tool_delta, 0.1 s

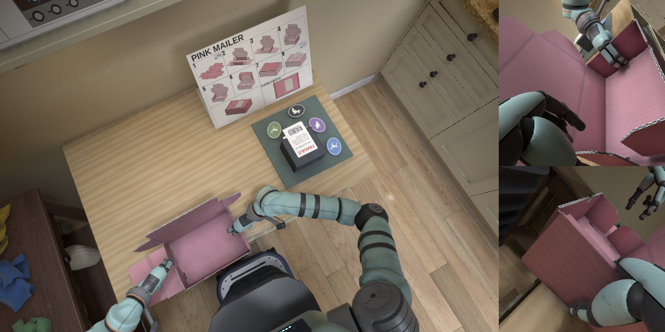R -29 1055 76, -7 100 -4, -87 -8 -48, 6, tips 13 43 103, 18 60 104, 4 62 104. L -253 965 -53, 0 97 23, -50 20 -84, 32, tips 13 -8 105, 13 -70 105, 5 -37 62. Base. Camera 1940, 0 96 27, 100 0 0

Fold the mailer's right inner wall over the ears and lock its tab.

R501500508501500500494t501510495i500496499m500499500 L496529497510505504499t500500500i500501500m500500499
